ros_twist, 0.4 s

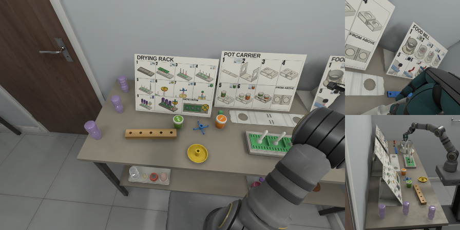R 474 -407 235, 0 0 -100, 73 -68 0, 0, tips 13 30 104, 13 49 105, 6 37 55. Base. Head 5 50. Camera 16 165 679, 64 6 -77, 9 -100 0

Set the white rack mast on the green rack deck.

twist: {linear: {x: -0.043, y: -0.046, z: -0.014}, angular: {x: 0.01, y: 0.00, z: -0.07}}
gripper: {position: 0.001}
thumb: {thumb_x: 0.000, thumb_y: 0.000, thumb_z: 0.000}
index: {index_x: 0.000, index_y: 0.000, index_z: 0.000}
middle: {middle_x: 0.000, middle_y: 0.000, middle_z: 0.000}
cmd_vel: {linear: {x: 0.000, y: 0.000}, angular: {z: 0.000}}
head: {pan: 0.00, tilt: 0.00}
